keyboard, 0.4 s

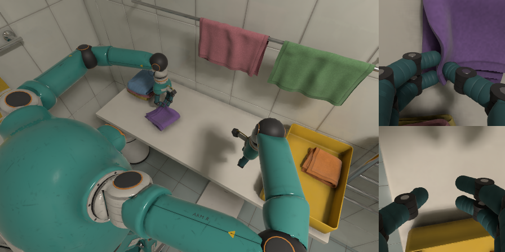R 183 679 384, -6 97 25, 56 -18 81, 28, tips 0 -23 146, 12 22 147, -12 22 147. L -135 749 712, -1 100 0, -71 -1 -70, 1, tips 0 9 144, 12 -9 145, -12 -9 146. Base. Camera 1667, -2 79 61, 100 2 0

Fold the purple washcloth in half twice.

L> d9 r16 s3 x1
